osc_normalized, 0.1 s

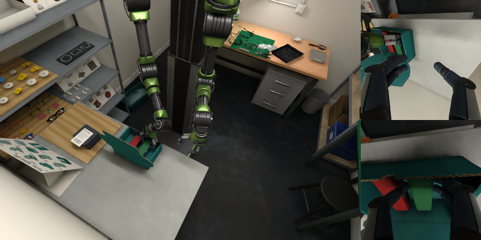R 465 42 858, 24 -9 -97, 2 100 -8, 44, tips 0 -31 145, 12 31 146, -12 31 146. L 442 288 1003, 24 -47 -85, 14 88 -45, 54, tips 0 36 145, 12 -35 146, -12 -35 146. Base. Camera 957 467 1979, -55 -24 -80, -47 88 6

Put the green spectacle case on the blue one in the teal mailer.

[0.000, 0.000, 0.000, 0.000, 0.000, 0.000, 0.28, 0.000, -0.030, 0.004, 0.000, 0.026, 0.004, 0.000, 0.026, 0.003, 0.000, 0.000, 0.000, 0.000, 0.000, 0.000, 0.14, 0.000, 0.000, 0.000, 0.000, 0.000, 0.000, 0.000, 0.000, 0.000, 0.000, 0.000, 0.000]
